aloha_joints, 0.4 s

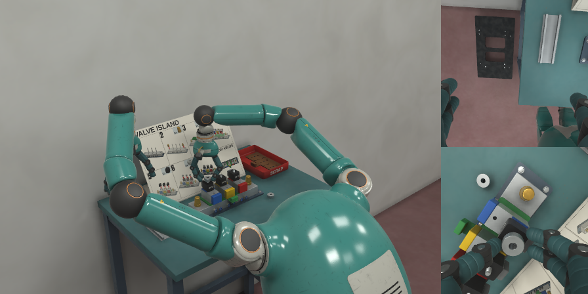R joints 145 38 -85 72 115 -96 28, 532 22 130, 0 0 -100, 78 62 0, 28, tips 0 -23 146, 12 22 147, -12 23 147. L joints 169 86 -104 84 -61 115 -57, 470 346 261, 0 0 -100, 0 -100 0, 126, tips 0 75 145, 12 -74 147, -12 -74 147. Torso joints 322. Base. Camera -750 920 1007, 72 -54 -44, -61 -79 -3
[2.945, 1.507, -1.819, 1.469, -1.058, 2.012, -0.992, 1.00, 0.000, 0.075, 0.145, 0.012, -0.074, 0.147, -0.012, -0.074, 0.147, 2.526, 0.657, -1.475, 1.262, 2.008, -1.679, 0.489, 0.22, 0.000, -0.023, 0.146, 0.012, 0.022, 0.147, -0.012, 0.023, 0.147, 0.322, 0.000, 0.000, 0.000]

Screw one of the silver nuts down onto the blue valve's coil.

[2.948, 1.506, -1.818, 1.466, -1.058, 2.016, -0.993, 1.00, 0.000, 0.075, 0.145, 0.012, -0.074, 0.147, -0.012, -0.074, 0.147, 2.482, 0.652, -1.387, 1.259, 1.951, -1.730, -0.398, 0.22, 0.000, -0.022, 0.145, 0.012, 0.022, 0.147, -0.012, 0.023, 0.147, 0.321, 0.000, 0.000, 0.000]
